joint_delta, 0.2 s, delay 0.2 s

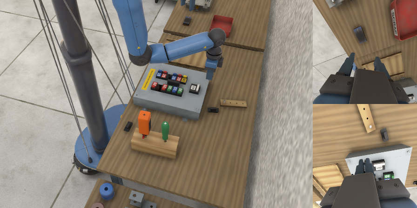R joints 12 0 105 0 -104 27, 424 -293 126, 1 -1 -100, -64 -77 0, 8. L joints 0 20 86 0 -106 17, 554 217 166, 0 0 -100, 29 -96 0, 60. Torso joints 845. Base. Camera -172 -1092 1102, 24 58 -78, 93 -38 0

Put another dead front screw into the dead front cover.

R369394590502513632492 B500500500
